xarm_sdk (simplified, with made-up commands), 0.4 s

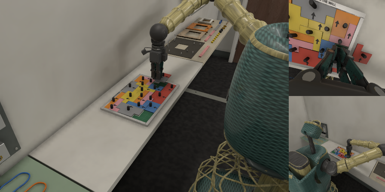R 567 -170 66, 0 0 -100, -12 -99 0, 12. Camera 242 836 657, 30 -76 -57, -93 -37 1
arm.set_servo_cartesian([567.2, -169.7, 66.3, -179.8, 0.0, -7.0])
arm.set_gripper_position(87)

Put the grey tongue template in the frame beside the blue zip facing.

arm.set_servo_cartesian([569.3, -169.6, 43.0, -179.8, 0.0, -7.0])
arm.set_gripper_position(51)
